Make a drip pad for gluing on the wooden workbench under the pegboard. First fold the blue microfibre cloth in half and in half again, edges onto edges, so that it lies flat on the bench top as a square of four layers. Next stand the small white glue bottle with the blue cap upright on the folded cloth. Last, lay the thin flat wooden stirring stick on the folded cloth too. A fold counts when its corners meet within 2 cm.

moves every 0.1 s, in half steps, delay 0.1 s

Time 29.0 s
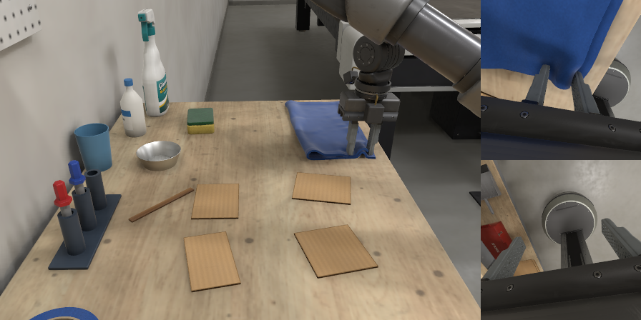C528 R674572453500600500600500498110e729481415 L562613461494600500600506505037e534519415

L514502499500500496500
L514502501500500496500
L510498502500500494500
L506496500502500492500
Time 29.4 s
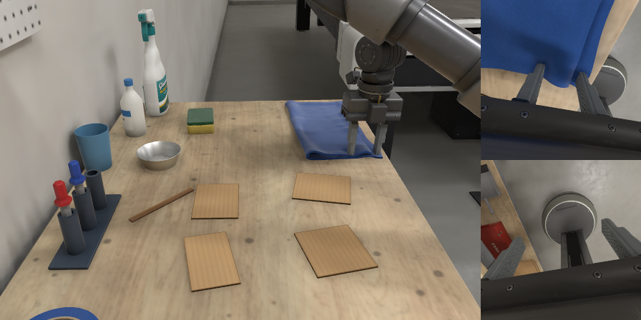C528 R674572453500600500600500498110e729481415 L565613461496600499600504505047e534519415

L502496500
hold
hold
hold
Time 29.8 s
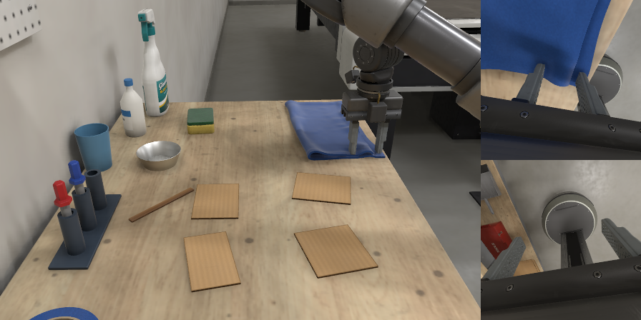C528 R674572453500600500600500498110e729481415 L565612461500600500600500505046e533519413

L498500500500500496495
L494500500500500492486
L490500498500500492500
L490500498500500494490
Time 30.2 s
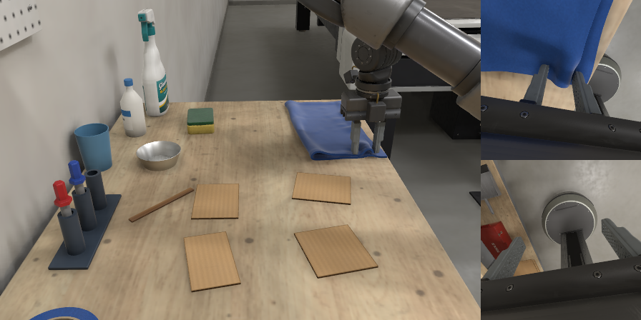C528 R674572453500600500600500498110e729481415 L565612461502600500600498505033e532520412

L490500498500500496500
L490500500500500496490
L488500501500500496490
L488500499500500496495
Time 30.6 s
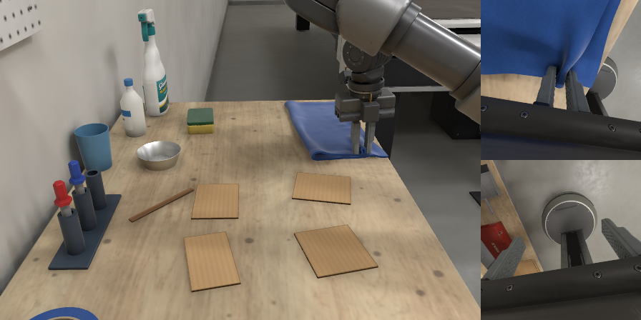C528 R674572453500600500600500498110e729481415 L563612461506600500600494505013e530522410

L488502499
L490502498
L492500500
L496500500
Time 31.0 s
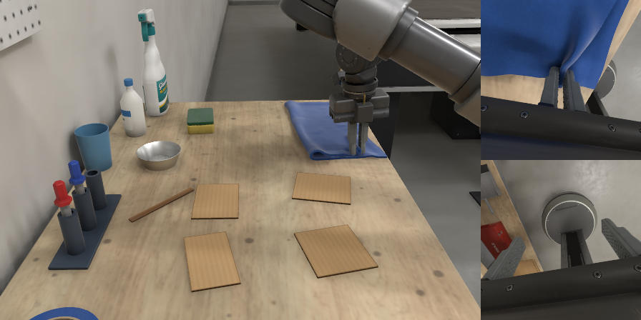C528 R674572453500600500600500498110e729481415 L561612460507600500600493505009e528524408

hold
hold
L500486500500500502500
L500470500500500504500
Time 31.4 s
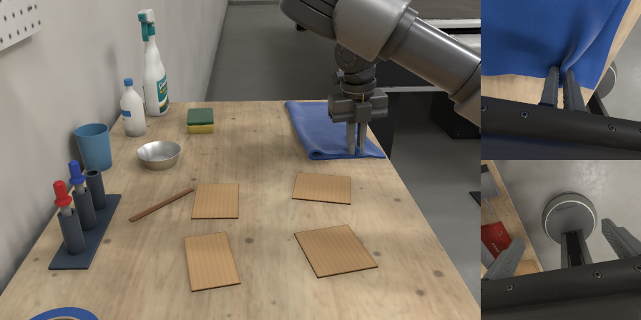C528 R674572453500600500600500498110e729481415 L560612460507600500600493505009e528524408

L508462500500500506500
L516468497500500506500
L522486497500500508500
L524504497500500506500
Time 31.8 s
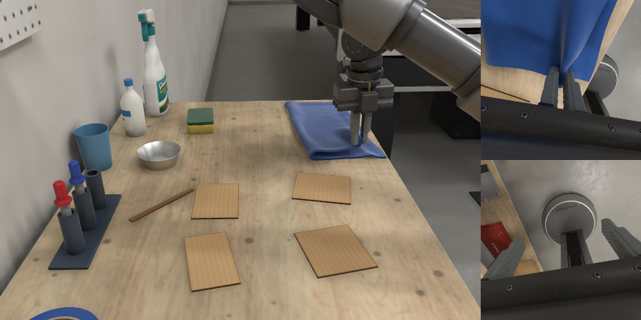C528 R674572453500600500600500498110e729481415 L562606460504600500600496505009e530519408

L524518499498500504500
L518520499500500502500
L510514498500500502500
hold
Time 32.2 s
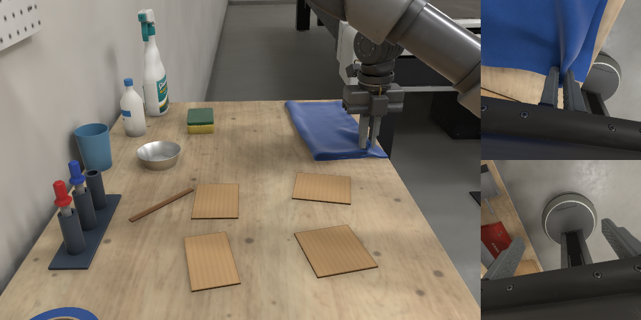C528 R674572453500600500600500498110e729481415 L566609460500600500600500505009e533518411

hold
hold
hold
L502502500500500496500
L504506500500500494500
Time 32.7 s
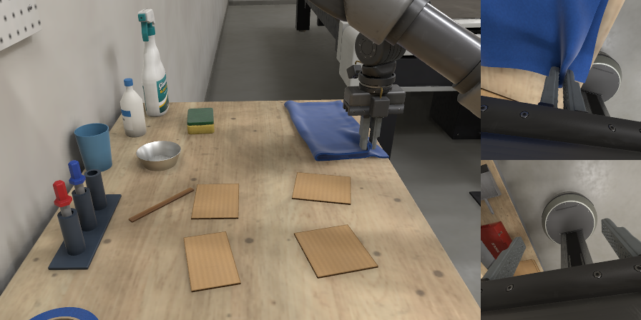C528 R674572453500600500600500498110e729481415 L566609460500600500600500505009e533518412

L504508500500500492500
L504508500502500490500
L504508500502500490500
L504508498500500492510
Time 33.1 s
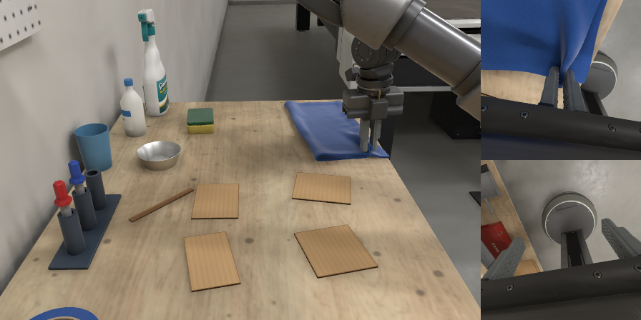C528 R674572453500600500600500498110e729481415 L567610460505600500600495505009e531520411

L508504498500500496500
L516500499500500498517
L518498501
L518498501500500500514
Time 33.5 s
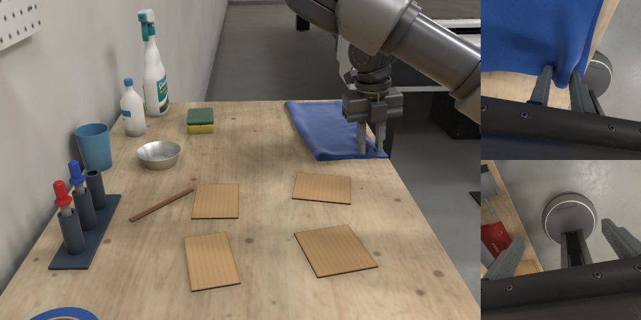C528 R674572453500600500600500498110e729481415 L568611460509600500599491505032e530522410

L518498501
L516498501
hold
L506500500
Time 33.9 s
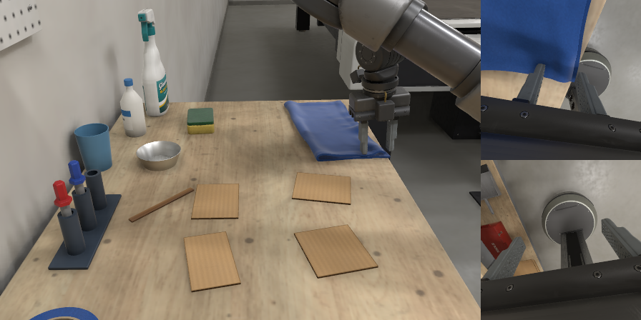C528 R674572453500600500600500498110e729481415 L571611460509600500599491505046e532520412

hold
hold
hold
L498466500500504500500e499490488
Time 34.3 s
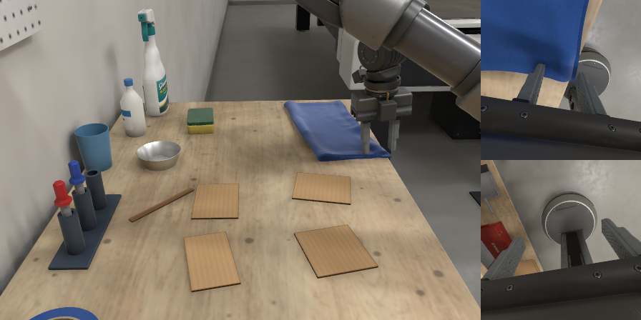C528 R674572453500600500600500498110e729481415 L572611460509600500599491505046e532520412

L496438500500510500500
L494440500502522502500
L490470498502534504497
L488488501502542504500
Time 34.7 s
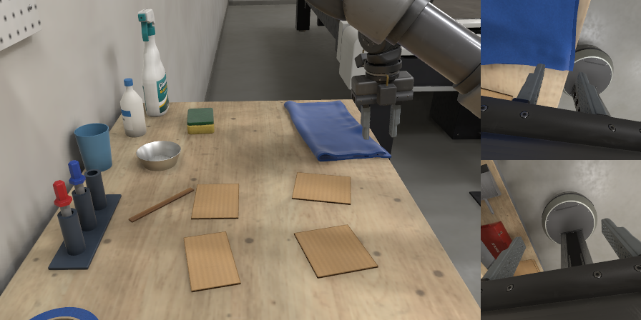C528 R674572453500600500600500498110e729480415 L571602460508600500600492495046e532517409

L486494503502542502500
L486496503502542502500
L486494501504542502500
L488494501504544504500
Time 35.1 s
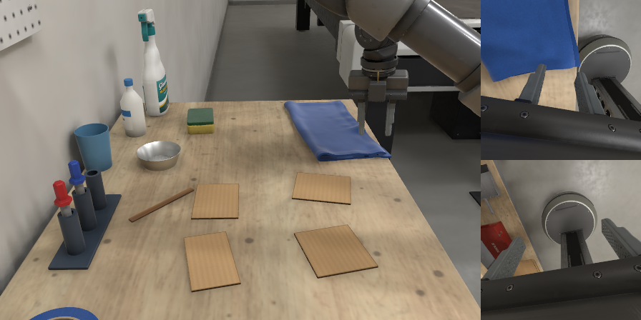C528 R674572453500600500600500498110e729480415 L568601460507600500594494467043e533515408

L488494501502542504497
L488494503502542504500
L486494503502542502496
L486494501502544502500
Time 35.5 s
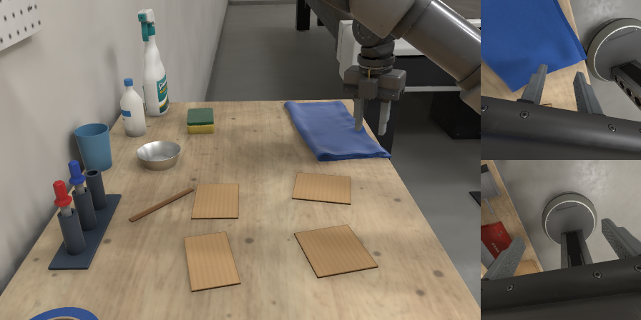C528 R674572453500600500600500498110e729480415 L566600461505600500581496441039e534514407

L486494499500544502500
L488494501500542502500e500500498
L488494503502542502500
L486496503502542504497
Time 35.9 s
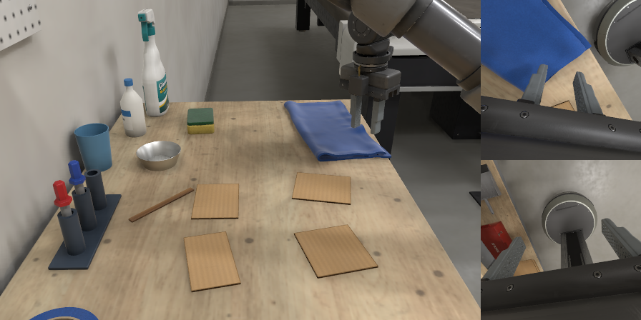C528 R674572453500600500600500498110e729480415 L563599461504600500561497421039e534513407

L486494501502544504500
L486494501500544504500
L488494501500542502500
L488494503500542502500
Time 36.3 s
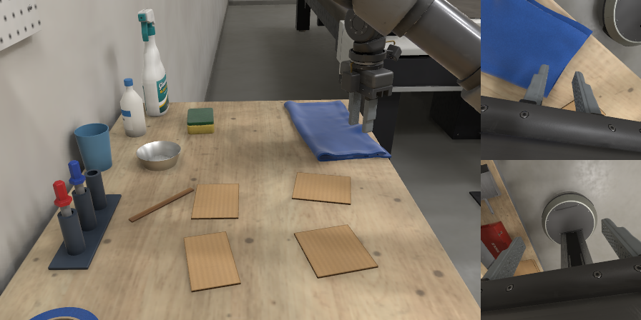C528 R674572453500600500600500498110e729481415 L561598461502600500535499406036e534513406

L488494501500540502500
L488496501500534502500
L492496500500526502500
hold
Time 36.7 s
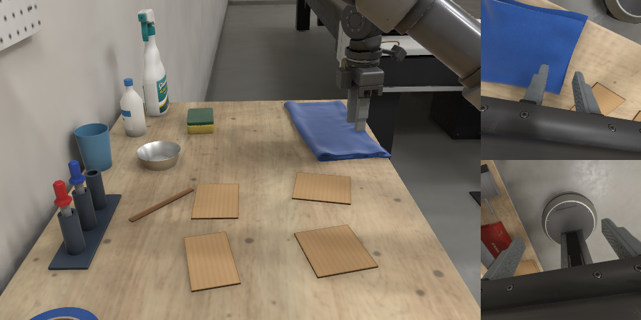C528 R674572453500600500600500498110e729481415 L558597461501600500511500401036e535512405

hold
L500500500500500500500
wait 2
L500524502500498500500
L498546504500496500500
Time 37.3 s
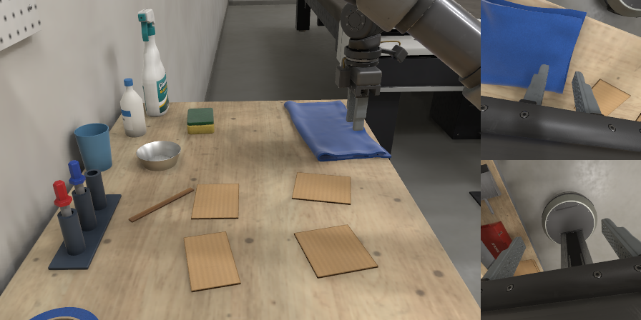C528 R674572453500600500600500498110e729481415 L558597461500600500506500400036e535511405

L496562504500494500500
L496560506500492500500
L498550504
L500536502
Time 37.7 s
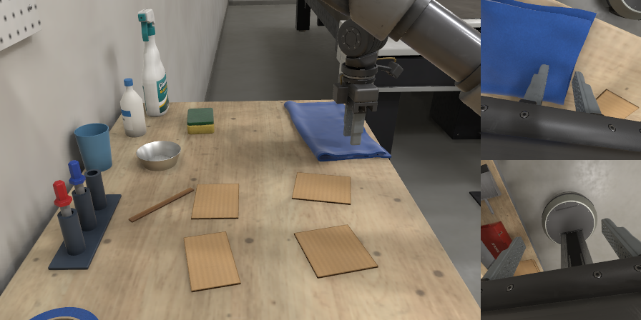C528 R674572453500600500600500498110e729481415 L557607462500600499510499401036e533516409

L500528500
L500524500
L500516500502500500497
hold
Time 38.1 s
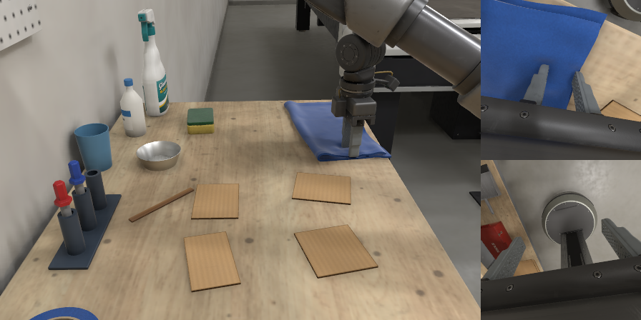C528 R674572453500600500600500498110e729481415 L557613463500600500511500401035e532519411

hold
hold
L500508500498500500500
hold
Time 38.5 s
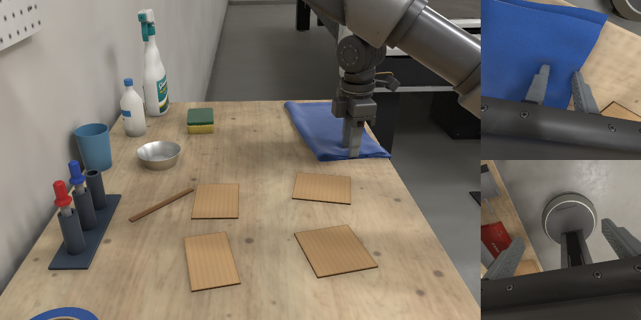C528 R674572453500600500600500498110e729481415 L557613463500600501511501401033e532519411

hold
L500508502498500500490
L498508506500500500490
L498510510500500498490
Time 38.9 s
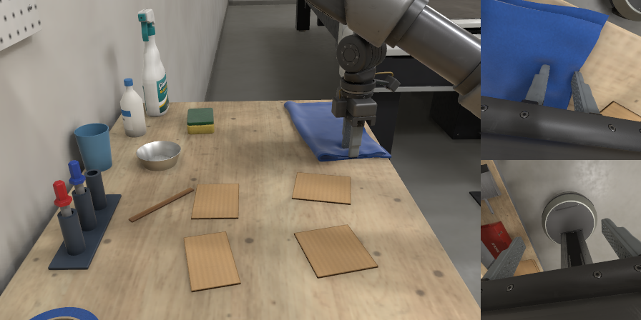C528 R674572453500600500600500498110e729481415 L557613463499600500511500401033e532519412

L499510512
L498510510498500500490
L497510512498500500490
L496510510498500500493
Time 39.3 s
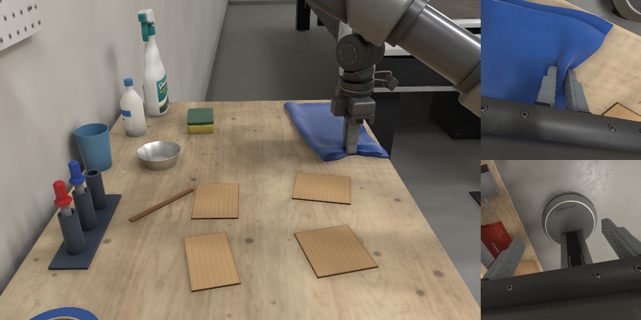C528 R674572453500600500600500498110e729481415 L557613465500600500511500401014e533519413

L496510510500500500493
L498510506500500500495
hold
L498510504
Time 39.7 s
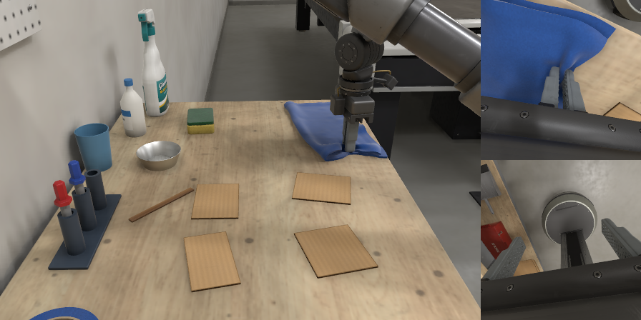C528 R674572453500600500600500498110e729481415 L557613466500600500511500401008e534519414

hold
hold
L497492514502500500500
L495474524504500500500
L496452536506500500500
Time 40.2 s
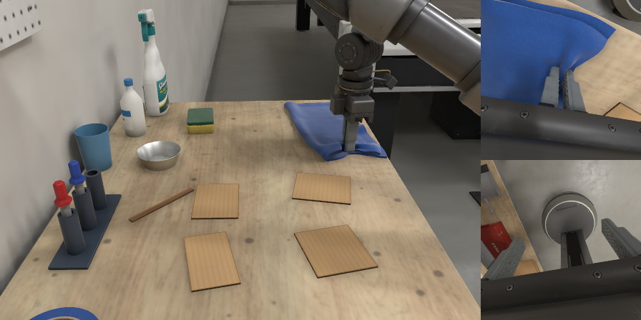C528 R674572453500600500600500498110e729481415 L557612466500600500511500401008e534518414

L496438542506500502500e516474501
L496430544508500502500
L496432544508500502500
L494432548508500502500
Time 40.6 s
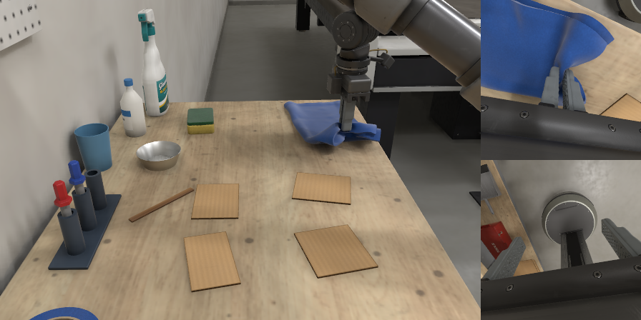C528 R674572453500600500600500498110e729480415 L556602474499600504511504401008e537514415

L494436550510500502500
L495442558512500501500
L495450562514500501500
L493462560514500501500
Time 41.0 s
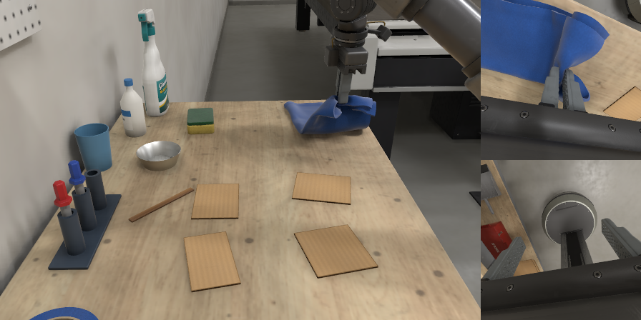C528 R674572453500600500600500498110e729480415 L555589484499599510512510401008e543508416

L494476550512500501500
L495488530508500502500
L499494514
hold
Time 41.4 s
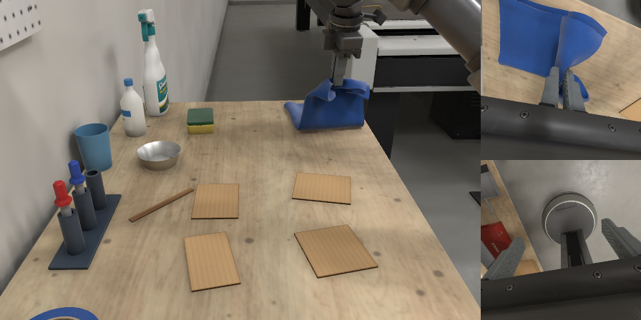C528 R674572453500600500600500498110e729480415 L554584494498598517511517402008e547506420

L502498500502500500500
hold
hold
hold
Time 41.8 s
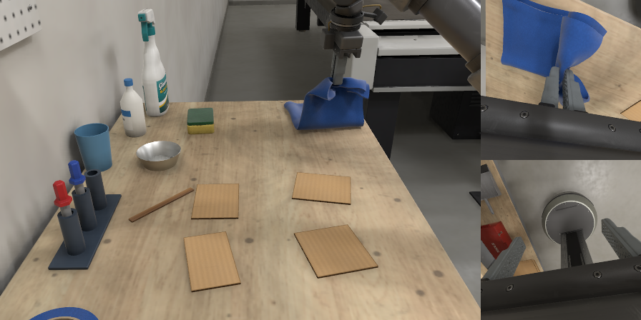C528 R674572453500600500600500498110e729480415 L554584494498598518511519402008e546506419

L500500498
hold
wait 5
L497518520506502502500
L494536540510502502500
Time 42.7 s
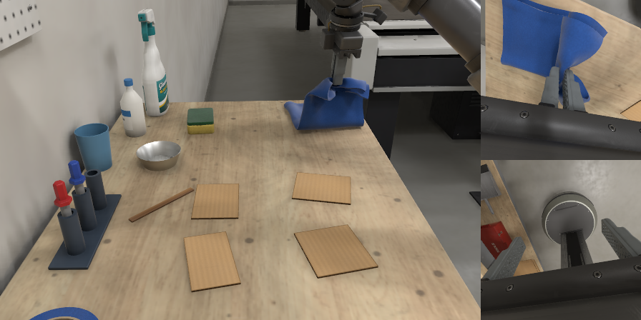C528 R674572453500600500600500498110e729480415 L554584494498598518512519402008e546506419

L493550556514500501500
L493550562516500501500
L493548564516500501500
L493544564516500501500
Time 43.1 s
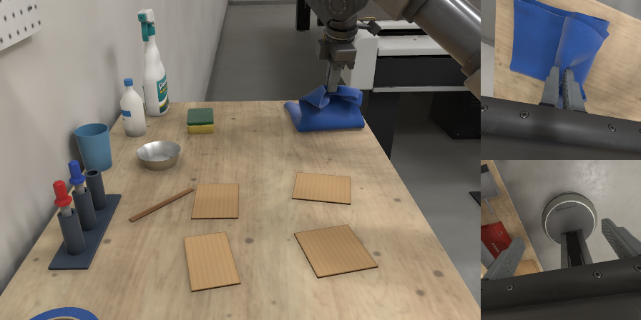C528 R674572453500600500600500498110e729480415 L553592503497597526511526404008e545512424

L495538556516500501500
L496532546514500501500
L496528536510500502500
L495528530508500502500
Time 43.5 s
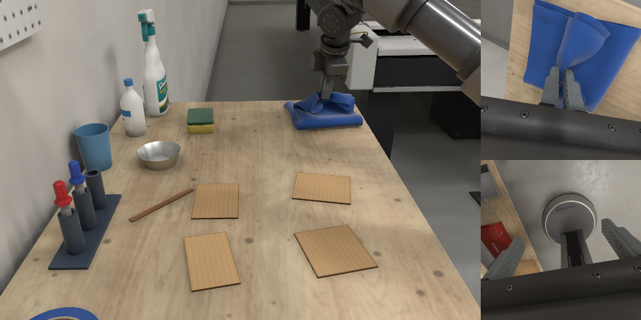C528 R674572453500600500600500498110e729480415 L551600514496594534511535407008e545518430

L497528528506500502500
L499528528506500502500
L497524524506500502500
L499520520506500500500
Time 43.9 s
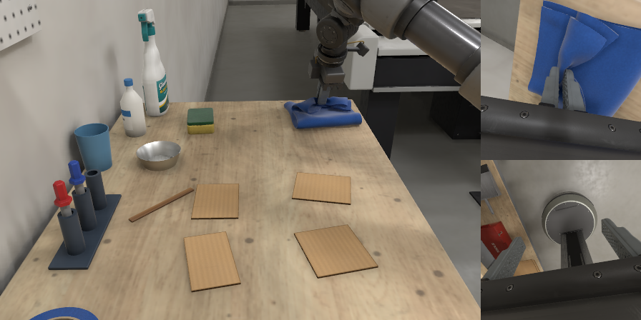C528 R674572453500600500600500498110e729480415 L551605520495592538510538408008e546521434

L498510510
hold
hold
hold
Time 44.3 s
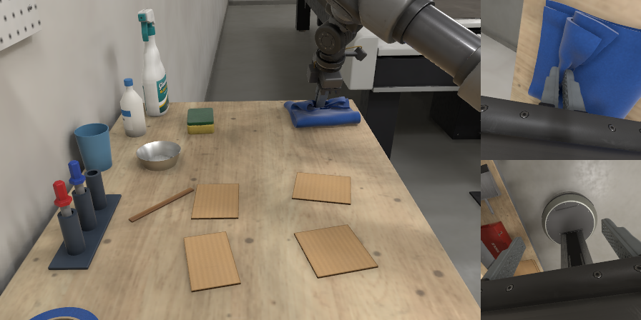C528 R674572453500600500600500498110e729480415 L550608523496591540511541409008e546524436

hold
L500502502500500500528
hold
hold
hold
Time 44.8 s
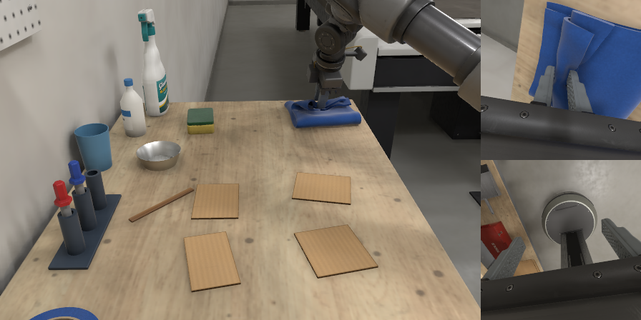C528 R674572453500600500600500498110e729480415 L550608523496591540510541409027e546524436

hold
hold
L498500506502500500500
L497494522508500502500
L496488534514500501500
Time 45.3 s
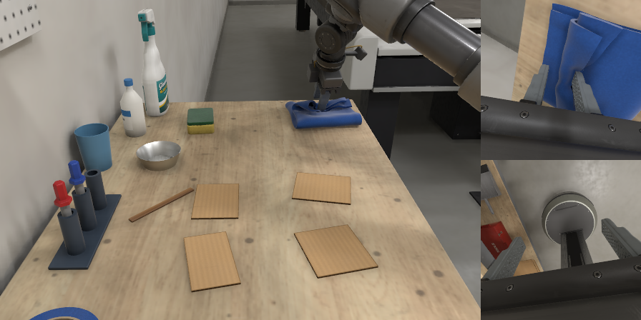C528 R674572453500600500600500498110e729480415 L550607523496591541510541409036e546524436

L496486542518500503500
L494480542518500503500
L494474542520500503500
L486470535518500501500
